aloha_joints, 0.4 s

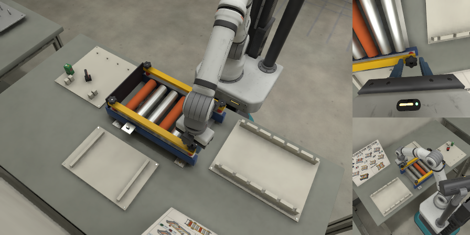R joints -12 20 104 0 56 -164, 547 106 952, 0 0 -100, 7 100 0, 43. Torso joints 416. Base. Camera 910 269 1722, -46 -29 -84, -56 83 2
[-0.215, 0.344, 1.816, 0.000, 0.984, -2.861, 0.39, 0.416, 0.000, 0.000, 0.000]

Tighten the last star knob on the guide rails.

[-0.214, 0.344, 1.815, 0.002, 0.985, -2.206, 0.20, 0.416, 0.000, 0.000, 0.000]
